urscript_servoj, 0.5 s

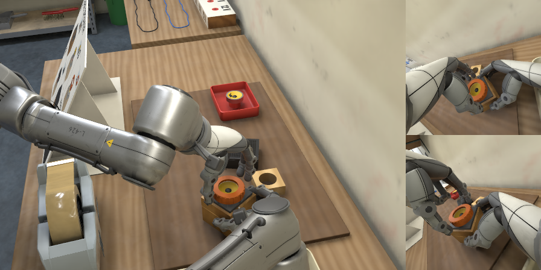R joints 27 3 -28 56 84 -43 -13, 574 108 48, -36 79 -50, 91 41 0, 66, tips 12 10 134, 25 91 136, 7 92 136, -11 92 132. L joints 17 15 -48 94 -14 -85 79, 568 120 98, 0 0 -100, -90 -43 0, 74, tips 11 -6 134, 26 -96 136, 7 -96 136, -11 -43 72. Torso joints 942. Base. Camera 341 -431 668, 25 75 -61, 93 -35 -5
servoj([0.4628, 0.0438, -0.4861, 0.9814, 1.4748, -0.7556, -0.2186]) # right
rq_move(94) # right
set_thumb([0.012, 0.010, 0.134]) # right
set_index([0.025, 0.091, 0.136]) # right
set_middle([0.007, 0.092, 0.136]) # right
set_ring([-0.011, 0.092, 0.132]) # right
servoj([0.2977, 0.2613, -0.8433, 1.6342, -0.2472, -1.4899, 1.3750]) # left
rq_move(73) # left
set_thumb([0.011, -0.006, 0.134]) # left
set_index([0.026, -0.096, 0.136]) # left
set_middle([0.007, -0.096, 0.136]) # left
set_ring([-0.011, -0.043, 0.072]) # left
set_torso([0.942])
set_base([0.000, 0.000, 0.0000])

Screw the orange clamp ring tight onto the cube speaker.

servoj([0.4627, 0.0427, -0.4858, 0.9777, 1.4760, -0.7558, -0.2229]) # right
rq_move(130) # right
set_thumb([0.015, 0.055, 0.123]) # right
set_index([0.023, 0.065, 0.132]) # right
set_middle([0.007, 0.079, 0.133]) # right
set_ring([-0.010, 0.086, 0.131]) # right
servoj([0.2989, 0.2942, -0.8583, 1.6585, -0.2148, -1.4412, 1.3152]) # left
rq_move(139) # left
set_thumb([0.014, -0.019, 0.134]) # left
set_index([0.026, -0.083, 0.135]) # left
set_middle([0.007, -0.083, 0.135]) # left
set_ring([-0.011, -0.043, 0.071]) # left
set_base([0.000, 0.000, 0.0002])
